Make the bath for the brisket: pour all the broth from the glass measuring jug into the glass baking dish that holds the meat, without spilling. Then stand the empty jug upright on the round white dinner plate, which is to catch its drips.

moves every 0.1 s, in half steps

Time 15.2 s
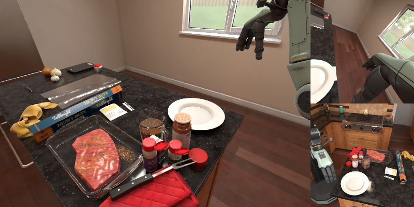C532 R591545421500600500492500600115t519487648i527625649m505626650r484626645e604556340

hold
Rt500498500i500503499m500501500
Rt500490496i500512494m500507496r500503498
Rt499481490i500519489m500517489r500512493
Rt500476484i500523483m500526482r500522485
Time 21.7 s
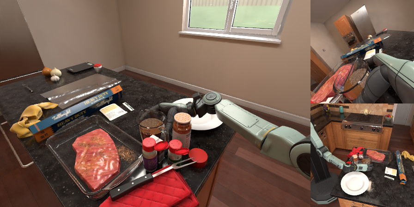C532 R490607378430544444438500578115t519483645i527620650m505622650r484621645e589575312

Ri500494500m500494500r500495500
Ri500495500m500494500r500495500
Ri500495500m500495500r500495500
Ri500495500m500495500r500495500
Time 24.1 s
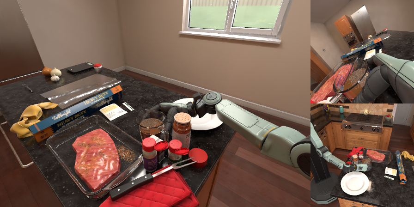C532 R490607378430544444437499578097t519486647i527603650m505601650r484595646e589575312

hold
hold
R496496502
R492492506
R487482516
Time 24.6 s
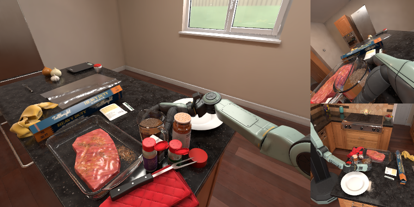C532 R489607378430544444437500578097t519487647i527603650m504601651r484595646e589575312

R481472525
R473464533
R467456537t504532505m501484497
R453450537
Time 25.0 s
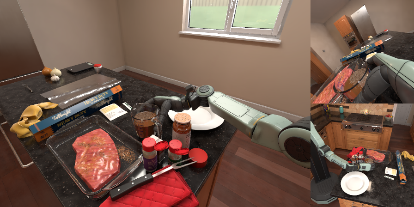C532 R483601385430544443437500578096t518487647i527603650m504601651r484596646e584569320

R443448530
R436446504
R435444480
R445450456500508500500t504529505i500475497r500496499
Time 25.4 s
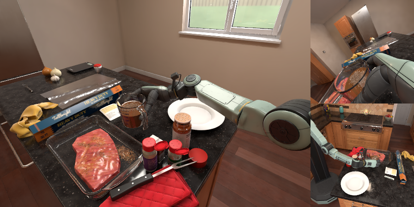C532 R469590387430544443437500578094t518489648i527603650m504601651r484596646e575562324

R458458443500514500500
R466470433496518498500
R468472427492522496500
R470480421488524494500
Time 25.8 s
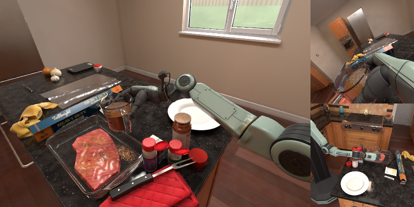C532 R460584373424544452448503585095t519487647i527603650m504601650r484595645e575572310

R471484419484524494500
R471488419480524495500
R471492419478524495500
R471496419478524495500
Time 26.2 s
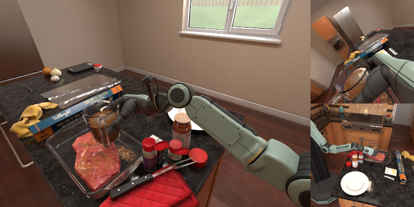C532 R453583356418543462466517592095t519487647i527603650m504601650r483595645e576578296

R472502423478524497500
R470508429480520499500
R470510439484516498500
R475510453488512498500
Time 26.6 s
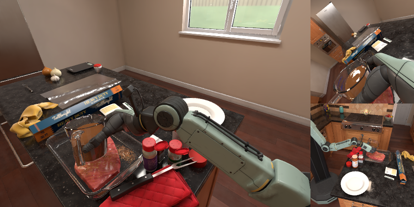C532 R446585341414540470482531593095t519487647i527603650m504601650r483595645e574580287

R479510465492508500500
R485508474
R492502484498500500500
R496498492
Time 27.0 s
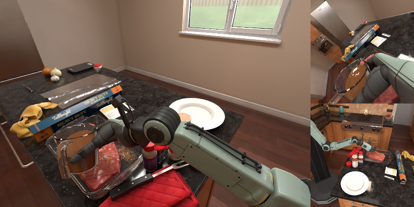C532 R442588335413540472485534593095t519488647i527603650m504601650r483595645e573580284

hold
hold
hold
hold
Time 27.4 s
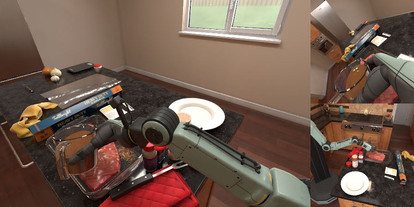C532 R441588335413540471485534593095t519488647i527603650m504601650r483595645e572580284

hold
R506492500
hold
R504492500
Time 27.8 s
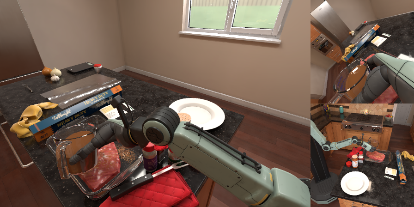C532 R442588335413540471485534593095t519488647i527603650m504601650r483595645e573580284

hold
hold
Rt504529505r500497500
R504494500498502500500
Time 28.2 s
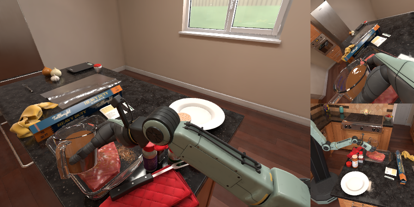C532 R442588335413540471485534593095t519488647i527603650m504601650r483595645e573580284

R504494498492500500500
R504494496484500500500
R502494498480500499500
R502494498480500499500
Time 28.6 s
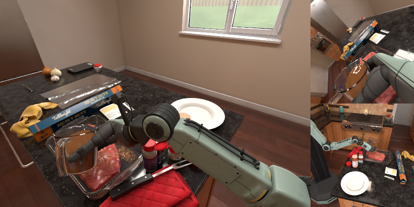C532 R442587334413537468486543589095t520488648i527603650m504601650r483595645e572579285

R504494498480500499500
R504496498480500499500
R502494500482500499500
R502494500486500498500t502528505
